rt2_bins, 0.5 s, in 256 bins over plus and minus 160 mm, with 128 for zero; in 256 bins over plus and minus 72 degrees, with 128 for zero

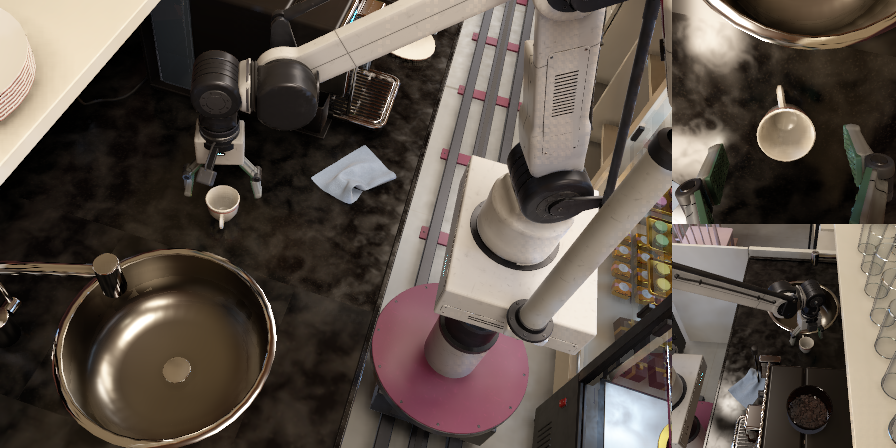R 596 206 995, 0 0 -100, 95 33 0, 105. Base. Camera 307 820 1842, 7 -59 -81, -96 -27 11

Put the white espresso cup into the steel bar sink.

0 128 128 100 127 129 128 64 128 128 128
